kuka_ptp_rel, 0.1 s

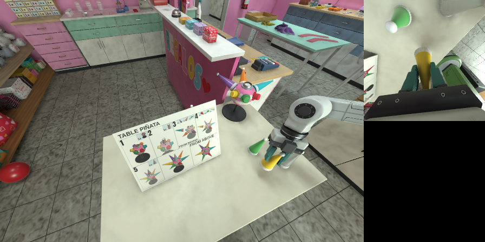R joints 95 90 -117 106 -83 78 57, 557 -235 924, -28 19 -94, -73 -67 8, 31. Torso joints 485. Base. Head -20 52. Camera 513 169 1399, 58 -21 -79, -34 -94 0

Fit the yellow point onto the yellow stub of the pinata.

PTP_REL {A1 -0.03, A2 0.06, A3 0.08, A4 0.06, A5 0.07, A6 0.05, A7 0.07}
GRIP(0.0)
